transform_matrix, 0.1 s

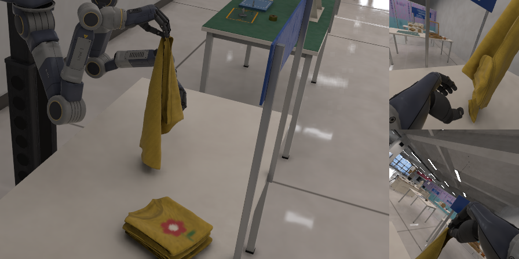R 480 -94 506, 58 47 -66, 51 42 75, 0, tips 13 39 125, 21 49 125, 4 49 126, -12 47 122, -28 49 109. L 446 55 163, -1 -77 -64, -99 10 -9, 44, tips 15 -18 125, 21 -76 126, 4 -77 125, -12 -77 122, -27 -79 109. Base. Camera 1116 -1482 1051, -29 82 -50, 91 39 11
right matrix: -0.636 0.511 0.578 0.480 0.772 0.424 0.474 -0.094 -0.003 0.748 -0.664 0.506; gripper: 0.000; thumb: 0.013 0.039 0.125; index: 0.021 0.049 0.125; middle: 0.004 0.049 0.126; ring: -0.012 0.047 0.122; little: -0.028 0.049 0.109
left matrix: -0.133 -0.991 -0.014 0.446 -0.631 0.096 -0.770 0.055 0.764 -0.093 -0.638 0.163; gripper: 0.044; thumb: 0.015 -0.018 0.125; index: 0.021 -0.076 0.126; middle: 0.004 -0.077 0.125; ring: -0.012 -0.077 0.122; little: -0.027 -0.079 0.109
base: 0.000 0.000 0.000

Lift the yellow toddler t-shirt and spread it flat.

right matrix: -0.552 0.553 0.624 0.480 0.834 0.368 0.411 -0.094 -0.002 0.747 -0.664 0.506; thumb: 0.019 0.073 0.108; index: 0.019 0.030 0.116; middle: 0.005 0.038 0.120; ring: -0.012 0.046 0.122; little: -0.028 0.050 0.109
left matrix: -0.106 -0.994 -0.013 0.444 -0.614 0.076 -0.786 0.054 0.782 -0.075 -0.619 0.160; thumb: 0.015 -0.017 0.125; middle: 0.004 -0.076 0.126; ring: -0.012 -0.078 0.122
